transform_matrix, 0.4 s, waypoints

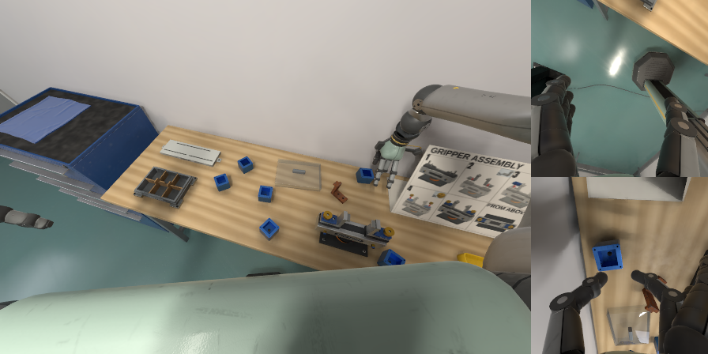R 550 -507 126, -1 1 -100, -97 25 1, 33, tips 0 -26 144, 23 102 129, 0 24 146, -23 99 133. L 267 472 407, 0 0 -100, 0 -100 0, 126, tips 0 76 145, 23 -74 147, 0 -74 147, -23 -74 147. Base. Camera 126 -6 720, 56 -4 -83, -7 -100 0
right matrix: -0.250 -0.968 -0.006 0.550 -0.968 0.249 0.006 -0.507 -0.004 0.007 -1.000 0.126; gripper: 0.033; thumb: 0.000 -0.026 0.144; index: 0.023 0.102 0.129; middle: 0.000 0.024 0.146; ring: -0.023 0.099 0.133
left matrix: 1.000 0.000 -0.002 0.267 0.000 -1.000 0.000 0.472 -0.002 0.000 -1.000 0.407; gripper: 0.126; thumb: 0.000 0.076 0.145; index: 0.023 -0.074 0.147; middle: 0.000 -0.074 0.147; ring: -0.023 -0.074 0.147
base: 0.000 0.000 0.000

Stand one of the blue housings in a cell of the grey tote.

right matrix: -0.192 -0.981 0.000 0.548 -0.981 0.192 0.001 -0.507 -0.001 0.000 -1.000 0.077; thumb: 0.000 -0.025 0.144; ring: -0.023 0.102 0.129
left matrix: 1.000 0.000 -0.003 0.266 0.000 -1.000 -0.002 0.473 -0.003 0.002 -1.000 0.407
